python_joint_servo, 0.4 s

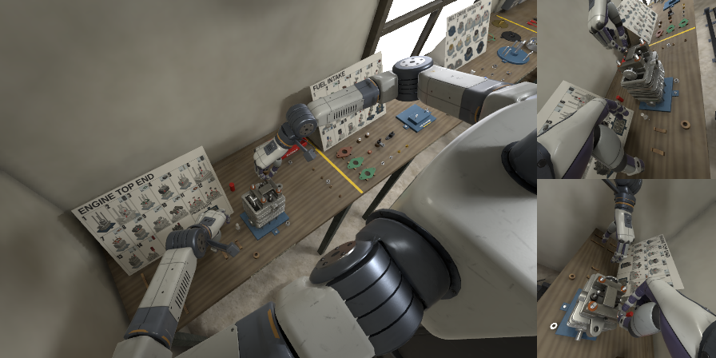R joints 67 21 -94 93 69 -42 -2, 479 73 229, 0 0 -100, 24 97 1, 0, tips 15 36 124, 16 59 125, 6 44 72, -10 41 64, -21 39 58. L joints 20 72 -55 109 72 -29 -19, 417 296 170, 0 0 -100, -67 74 0, 81, tips 15 2 124, 24 -95 125, 6 -95 125, -10 -40 66, -21 -39 59. Torso joints 938. Base. Camera 88 344 950, 44 -31 -84, -58 -82 0
right.servo_j([1.169, 0.372, -1.641, 1.625, 1.199, -0.733, -0.038])
right.gripper.move(0.000)
right.move_thumb(0.015, 0.036, 0.124)
right.move_index(0.016, 0.059, 0.125)
right.move_middle(0.006, 0.044, 0.072)
right.move_ring(-0.010, 0.041, 0.064)
right.move_little(-0.021, 0.039, 0.058)
left.servo_j([0.341, 1.260, -0.966, 1.907, 1.264, -0.509, -0.337])
left.gripper.move(0.081)
left.move_thumb(0.015, 0.002, 0.124)
left.move_index(0.024, -0.095, 0.125)
left.move_middle(0.006, -0.095, 0.125)
left.move_ring(-0.010, -0.040, 0.066)
left.move_little(-0.021, -0.039, 0.059)
torso.move(0.938)
base.move(0.000, 0.000, 0.000)

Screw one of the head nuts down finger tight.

right.servo_j([1.167, 0.371, -1.642, 1.622, 1.201, -0.732, -0.043])
right.gripper.move(0.001)
right.move_thumb(0.015, 0.035, 0.125)
right.move_index(0.016, 0.060, 0.125)
right.move_middle(0.006, 0.044, 0.073)
left.gripper.move(0.082)
left.move_thumb(0.015, 0.002, 0.125)
left.move_ring(-0.010, -0.040, 0.065)
left.move_little(-0.021, -0.039, 0.060)
